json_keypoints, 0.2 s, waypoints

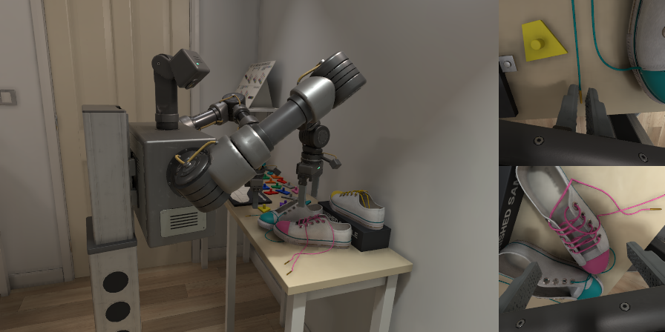R 478 -119 155, 0 0 -100, -84 -54 0, 110. L 417 130 50, 1 0 -100, -44 -90 0, 12. Base. Camera -154 -898 507, 45 86 -25, 89 -46 4
{"right": {"points": [478.9, -119.2, 275.0, 533.0, -83.7, 154.9, 423.8, -154.2, 155.2]}, "left": {"points": [416.9, 129.8, 169.8, 410.6, 115.5, 49.8, 424.4, 143.9, 49.8]}, "base": [0.0, 0.0, 0.000]}

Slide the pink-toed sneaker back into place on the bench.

{"right": {"points": [499.3, -136.3, 273.0, 543.7, -89.2, 152.9, 453.9, -183.1, 153.2]}, "left": {"points": [416.6, 130.2, 169.5, 410.3, 115.8, 49.5, 424.1, 144.3, 49.5]}}
